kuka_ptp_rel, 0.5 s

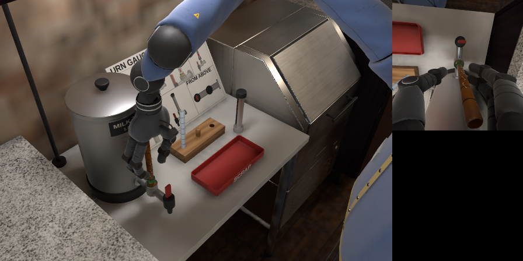R joints 129 3 -113 99 -59 33 116, 677 189 164, 2 6 -100, 29 95 7, 46, tips 0 -35 177, 15 34 178, -15 33 178. Torso joints 456. Camera 264 761 891, 33 -67 -66, -90 -44 -1

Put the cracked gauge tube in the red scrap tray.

PTP_REL {A1 -0.23, A2 -0.28, A3 0.11, A4 -0.42, A5 -0.13, A6 0.01, A7 0.40}
GRIP(31.2)
SET_thumb({thumb_x 0.0, thumb_y 9.5, thumb_z -0.1})
SET_index({index_x 0.0, index_y -7.8, index_z 0.8})
SET_middle({middle_x 0.0, middle_y -8.9, middle_z 0.4})
